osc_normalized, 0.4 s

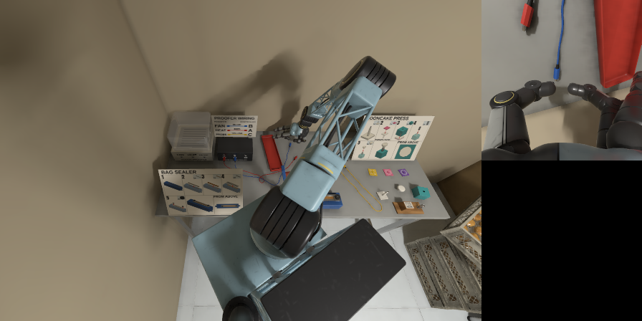R 524 -563 60, 20 6 -98, 71 68 18, 20, tips 0 -23 158, 30 125 157, 0 20 160, -30 125 157. Base. Head -32 57. Camera -1 166 1094, 46 -28 -84, -52 -85 0

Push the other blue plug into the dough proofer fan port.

[-0.001, -0.003, -0.060, 0.022, -0.003, -0.046, 0.74, 0.000, 0.000, 0.000, 0.000, 0.000, 0.000, 0.000, 0.000, 0.000, 0.000, 0.000, 0.000, 0.000, 0.000, 0.000, 0.000, 0.000]
